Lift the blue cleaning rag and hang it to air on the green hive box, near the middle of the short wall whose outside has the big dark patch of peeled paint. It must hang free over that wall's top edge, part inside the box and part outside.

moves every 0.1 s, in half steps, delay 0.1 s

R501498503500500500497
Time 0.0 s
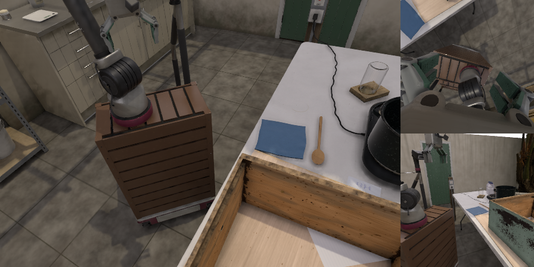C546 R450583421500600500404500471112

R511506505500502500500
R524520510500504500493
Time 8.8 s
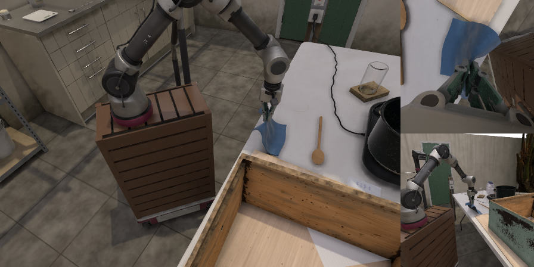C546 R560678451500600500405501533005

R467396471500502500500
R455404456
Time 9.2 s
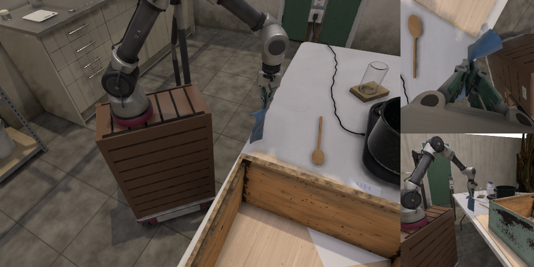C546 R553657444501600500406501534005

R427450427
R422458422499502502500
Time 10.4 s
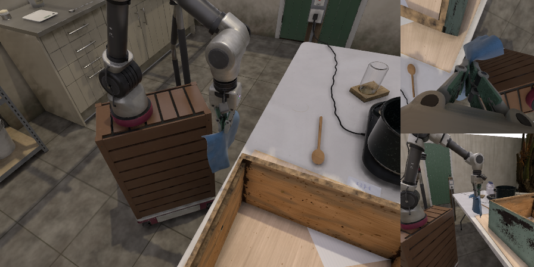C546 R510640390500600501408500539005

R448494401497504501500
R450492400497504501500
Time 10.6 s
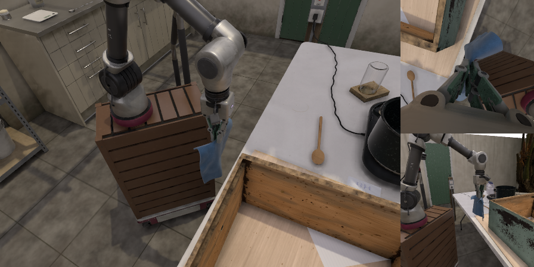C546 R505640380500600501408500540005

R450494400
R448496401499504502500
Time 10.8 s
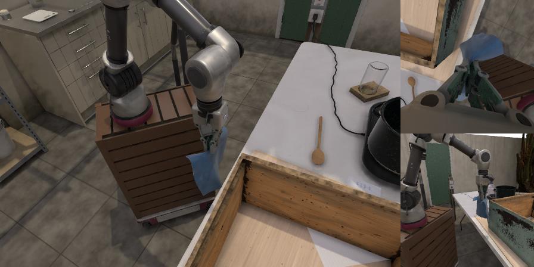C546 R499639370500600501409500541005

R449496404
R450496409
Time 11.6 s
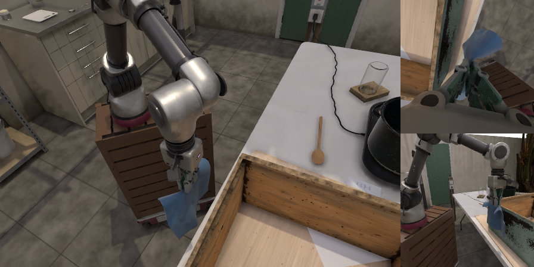C546 R485638342500600500410500544005

R499498502500502500500
hold
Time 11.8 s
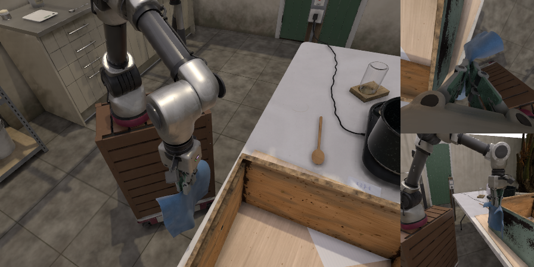C546 R485639341500600500410500544005

hold
hold
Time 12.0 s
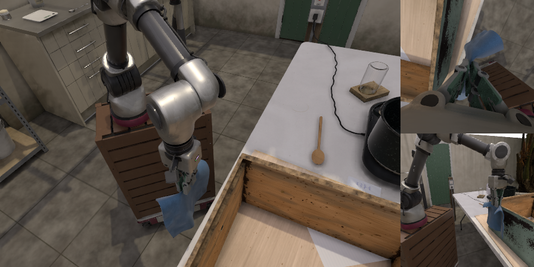C546 R485639341500600500410500544005

hold
hold
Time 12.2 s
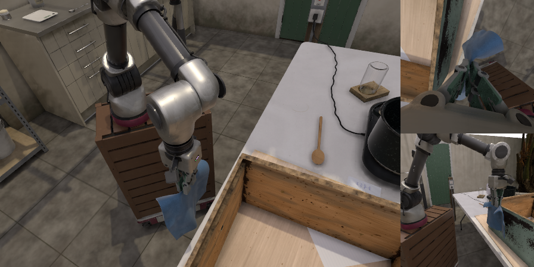C546 R485639341500600500410500544005

R502498505
hold
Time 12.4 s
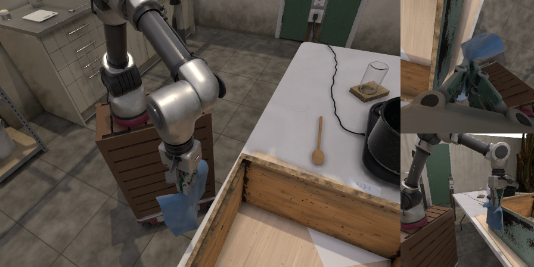C546 R485639341500600500410500544005

R501496503
hold
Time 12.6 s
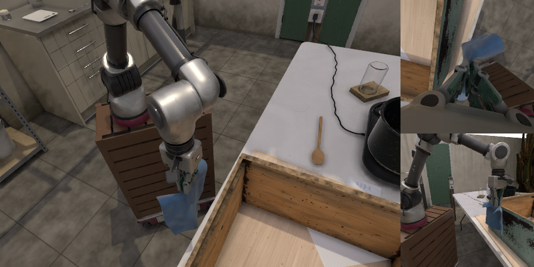C546 R485639342500600500410500544005

hold
R511496490
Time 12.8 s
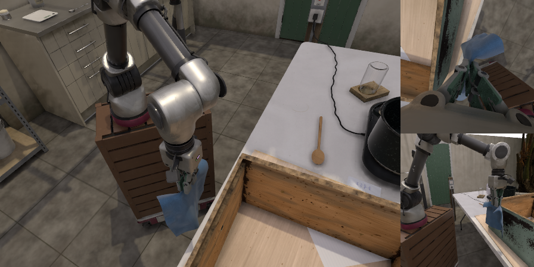C546 R485639342500600500410500544005

R524496478
R541494466500500500500
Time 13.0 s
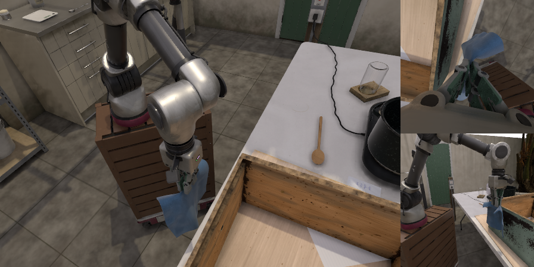C546 R487638340500600500410500544005

R549492459
R556494458
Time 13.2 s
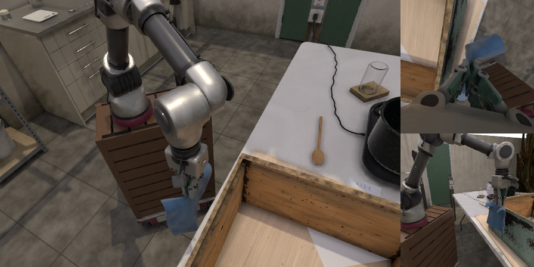C546 R491638336500600500410500544005

R558496463
R559500471
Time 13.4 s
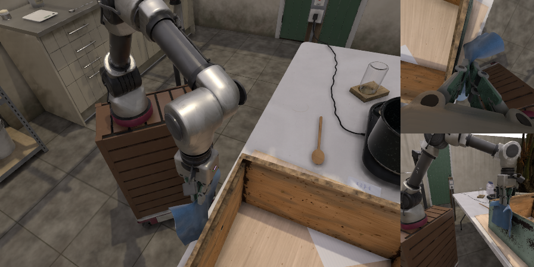C546 R497638332500600501410499544005

R554506475
R549516477
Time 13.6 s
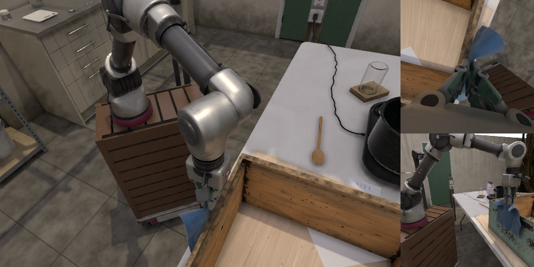C546 R503638329500600500410499544005

R543522481
R531530486
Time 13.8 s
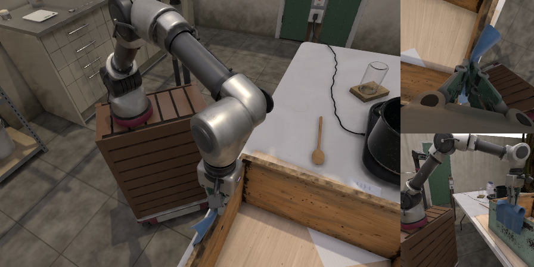C546 R508640326500600501410499544005

R517536493
R506536496
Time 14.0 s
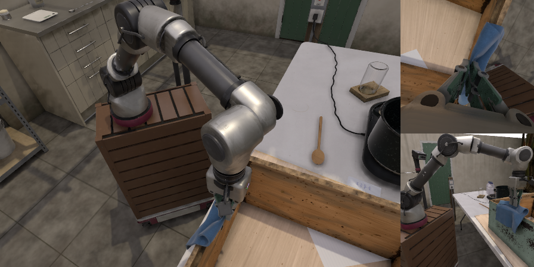C546 R511644325500600500410499544005

R502528501
R499514502
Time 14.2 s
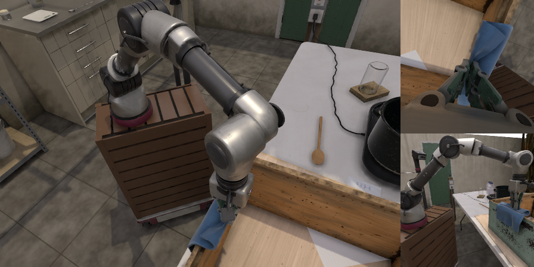C546 R512648324500600500410500544005

R497504501498498499500
hold
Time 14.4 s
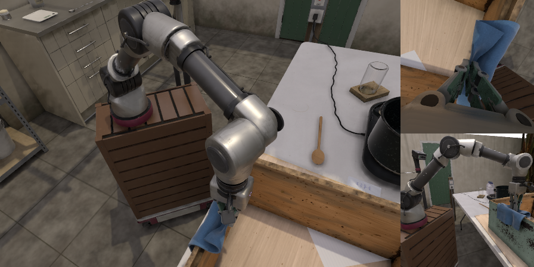C546 R512649324500600500410500544005

R499496502500500500500
hold
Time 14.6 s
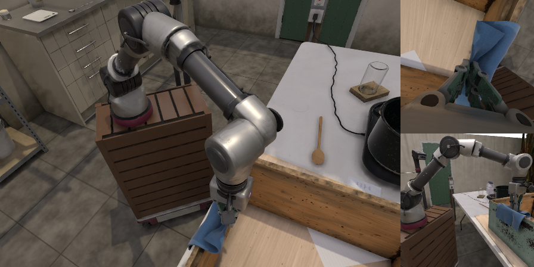C546 R512650324500600500410500543005

hold
R499496502500500500524
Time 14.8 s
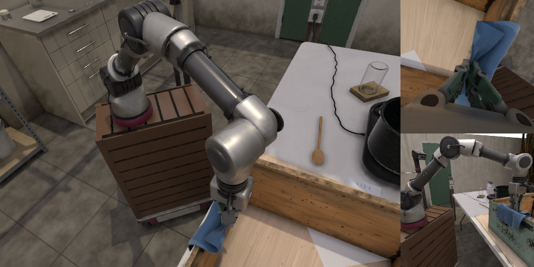C546 R512649324500600500410500543005

hold
hold
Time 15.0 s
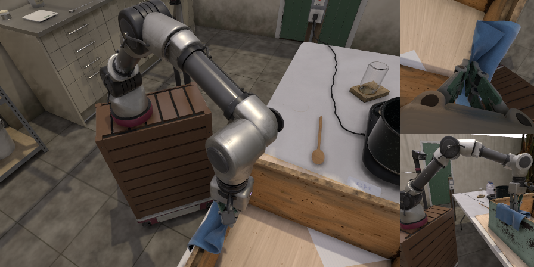C546 R512649324500600500410500543005

hold
hold
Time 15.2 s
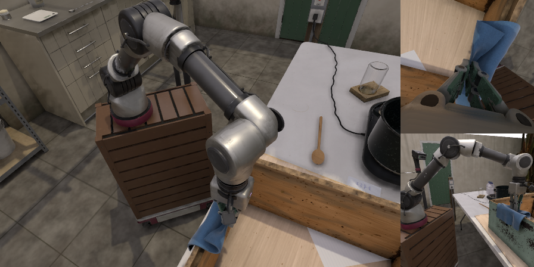C546 R512649324500600500410500543009

hold
hold
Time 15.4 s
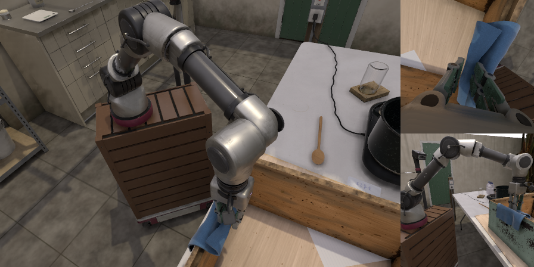C546 R512649324500600500410500543029

R497488501
R497476501500500500506
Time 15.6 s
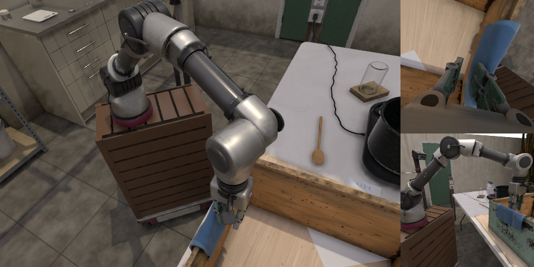C546 R512649324500600500410500543029

R496452503
R495430506500500500531
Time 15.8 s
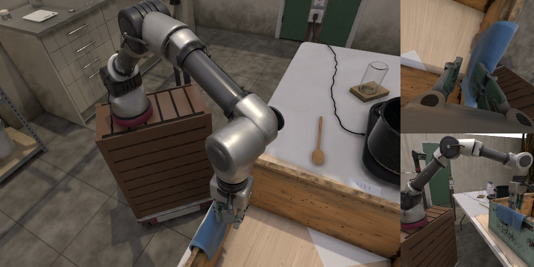C546 R512647324500600500410500543035

R489410517
R484400528500500500540
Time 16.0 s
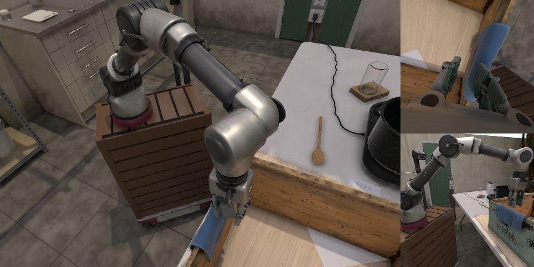C546 R511639325500600500410500543058

R477402538500500500534
R471412542500500500534
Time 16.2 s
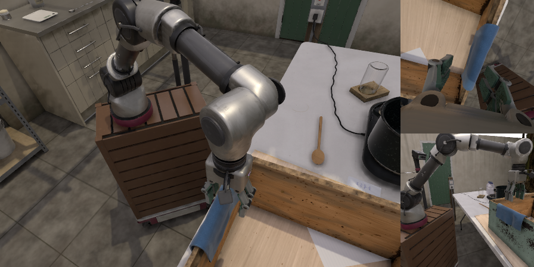C546 R510629328500600500410500543089

R474430536
R481450526
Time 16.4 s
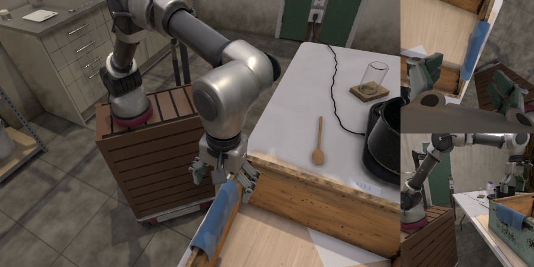C546 R507620332500600500410500543111

R489472517
hold
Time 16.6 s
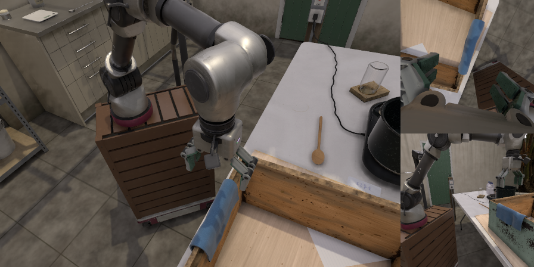C546 R505616334500600500410500543112

R498496504
hold
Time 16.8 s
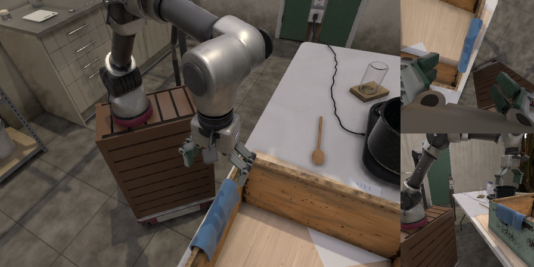C546 R505615335500600500410500543112

hold
hold
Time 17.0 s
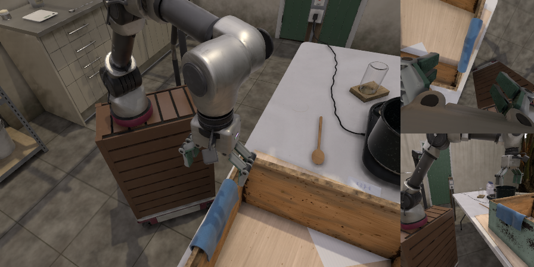C546 R505615335500600500410500543112

hold
hold
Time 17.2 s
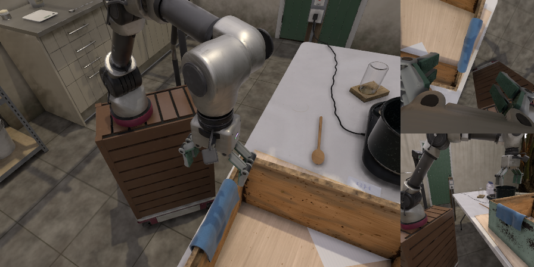C546 R505615335500600500410500543112

hold
hold
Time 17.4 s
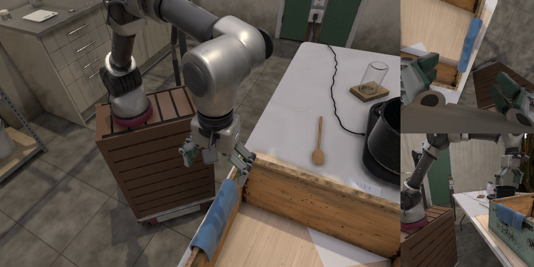C546 R505615335500600500410500543112

hold
hold
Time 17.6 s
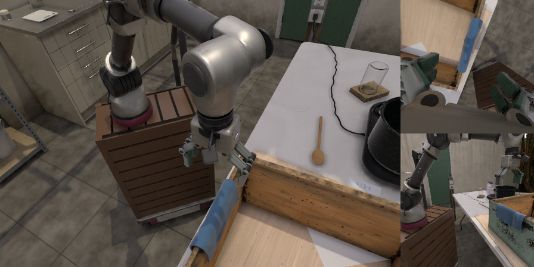C546 R505615335500600500410500543112

hold
hold
